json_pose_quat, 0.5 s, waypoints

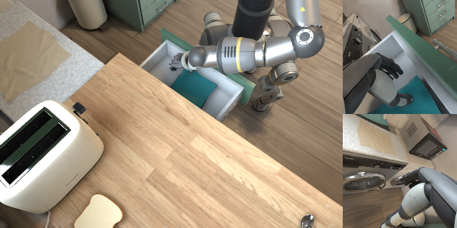R 550 23 1115, 1 0 -100, 100 0 1, 81, tips 13 -10 103, 18 89 104, 3 89 105, -11 90 102, -24 88 86. L 402 341 806, -12 -5 -99, -70 71 5, 43, tips 12 -12 104, 18 -67 105, 4 -67 105, -11 -68 102, -23 -69 92. Camera 481 965 1696, -1 -43 -90, -99 9 -4
{"right": {"position": [0.550, 0.023, 1.115], "rotation": [0.001, 0.707, 0.707, 0.002], "gripper": 0.081, "thumb": [0.013, -0.010, 0.103], "index": [0.018, 0.089, 0.104], "middle": [0.003, 0.089, 0.105], "ring": [-0.011, 0.090, 0.102], "little": [-0.024, 0.088, 0.086]}, "left": {"position": [0.402, 0.341, 0.806], "rotation": [0.066, 0.378, -0.924, 0.000], "gripper": 0.043, "thumb": [0.012, -0.012, 0.104], "index": [0.018, -0.067, 0.105], "middle": [0.004, -0.067, 0.105], "ring": [-0.011, -0.068, 0.102], "little": [-0.023, -0.069, 0.092]}}

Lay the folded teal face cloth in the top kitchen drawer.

{"left": {"position": [0.397, 0.340, 0.786], "rotation": [0.038, 0.380, -0.924, -0.017], "gripper": 0.044, "thumb": [0.013, -0.011, 0.104], "ring": [-0.011, -0.067, 0.102]}}
